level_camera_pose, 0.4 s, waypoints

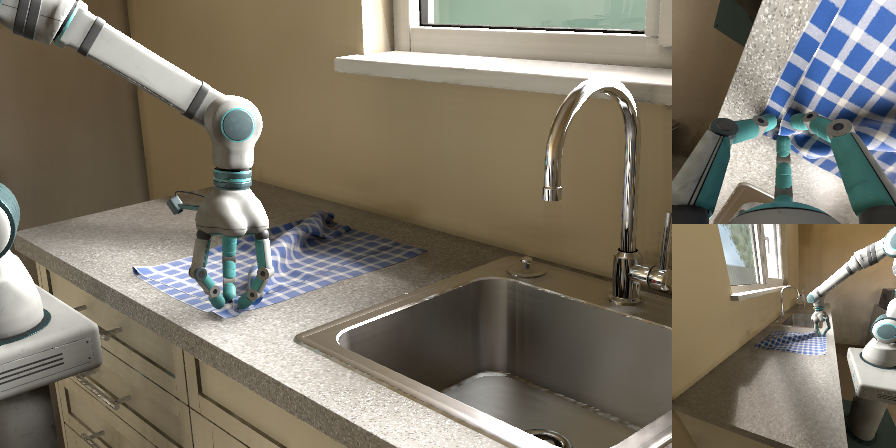R -198 518 1335, -9 99 -8, 76 12 64, 24, tips 0 -22 179, 18 10 179, -20 10 178. Camera 538, -1 29 96, 100 5 0
R451629584491599492576512564024t500500500i500500500m500500500

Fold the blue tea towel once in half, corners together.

R451630584491599492576512564011t500507500i492496500m506498500
